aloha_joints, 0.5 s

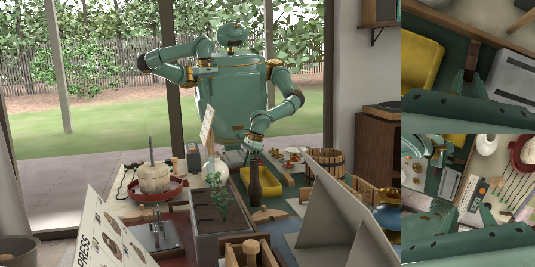R joints 122 47 -91 112 155 -123 79, 419 -203 1141, 0 0 -100, 50 -86 0, 46. L joints 73 4 -84 63 97 -77 -8, 527 -68 823, 2 -34 -94, -100 -6 0, 22. Torso joints 318. Base. Camera 2011 -482 1332, -96 14 -22, 16 98 -7
[1.271, 0.067, -1.463, 1.099, 1.696, -1.337, -0.143, 0.20, 2.134, 0.826, -1.591, 1.958, 2.701, -2.150, 1.378, 0.42, 0.318, 0.000, 0.000, 0.000]

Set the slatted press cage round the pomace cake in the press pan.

[1.301, 0.082, -1.457, 1.144, 1.721, -1.373, -0.100, 0.00, 2.134, 0.826, -1.591, 1.959, 2.702, -2.150, 1.379, 0.42, 0.318, 0.000, 0.000, 0.000]
